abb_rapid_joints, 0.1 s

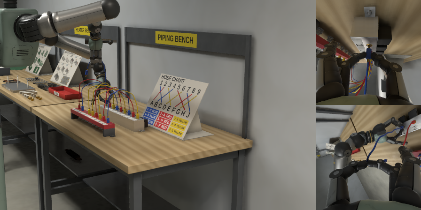R joints 109 37 -102 118 -44 -4 -65, 543 31 358, 34 58 -74, -38 -63 -67, 0, tips 0 -11 129, 23 77 145, 0 4 130, -23 78 145. L joints 78 21 -104 61 -49 35 -56, 594 17 92, -18 -62 -76, 97 -24 -4, 6, tips 0 13 143, 23 -79 145, 0 -11 145, -23 -78 145. Torso joints 874. Base. Camera -721 -2182 608, 60 77 -21, 79 -61 0
T_ROB_R: MoveAbsJ [108.7,36.8,-101.6,118.3,-43.7,-4.4,-65.4], vmax, fine, tool0;
T_ROB_R: g_MoveTo 0.0;
T_ROB_R: Set_thumb [0.0,-11.3,128.6];
T_ROB_R: Set_index [23.0,77.4,145.1];
T_ROB_R: Set_middle [0.0,4.4,130.5];
T_ROB_R: Set_ring [-23.0,77.7,144.9];
T_ROB_L: MoveAbsJ [77.7,20.7,-104.3,60.5,-48.6,34.8,-55.8], vmax, fine, tool0;
T_ROB_L: g_MoveTo 6.1;
T_ROB_L: Set_thumb [0.0,13.2,143.4];
T_ROB_L: Set_index [23.0,-78.7,145.0];
T_ROB_L: Set_middle [0.0,-10.6,145.1];
T_ROB_L: Set_ring [-23.0,-77.8,144.9];
Set_torso [874.0];
Set_base [0.0,0.0,0.0];

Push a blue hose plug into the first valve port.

T_ROB_R: MoveAbsJ [107.9,36.7,-102.0,118.0,-43.1,-5.0,-66.1], vmax, fine, tool0;
T_ROB_R: Set_thumb [0.0,-8.2,126.4];
T_ROB_R: Set_index [23.0,78.0,145.3];
T_ROB_R: Set_middle [0.0,-1.8,126.6];
T_ROB_R: Set_ring [-23.0,77.3,145.1];
T_ROB_L: MoveAbsJ [76.8,20.0,-104.8,59.1,-47.9,34.9,-56.4], vmax, fine, tool0;
T_ROB_L: g_MoveTo 0.0;
T_ROB_L: Set_thumb [0.0,-9.6,131.3];
T_ROB_L: Set_index [23.0,-78.6,145.1];
T_ROB_L: Set_middle [0.0,23.0,122.9];
T_ROB_L: Set_ring [-23.0,-78.5,145.1];
Set_base [-0.1,0.2,0.0];
